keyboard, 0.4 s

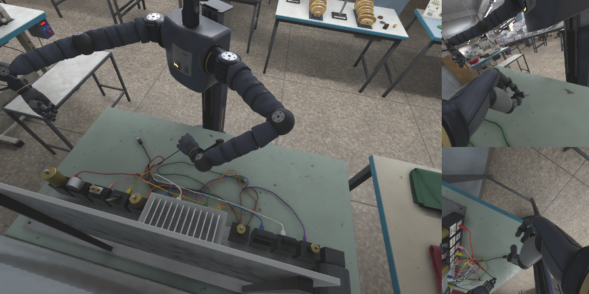R -680 708 619, 84 34 -41, -31 94 15, 10, tips 18 29 107, 18 65 108, 6 43 74, -10 41 66, -22 40 59. L -98 803 572, -6 86 50, 67 40 -62, 0, tips 15 -35 123, 18 -57 125, 6 -45 63, -10 -42 56, -22 -41 51. Base. Camera 862, 4 82 57, 100 -5 0

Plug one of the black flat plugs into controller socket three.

L> d9 s3 e2 x1
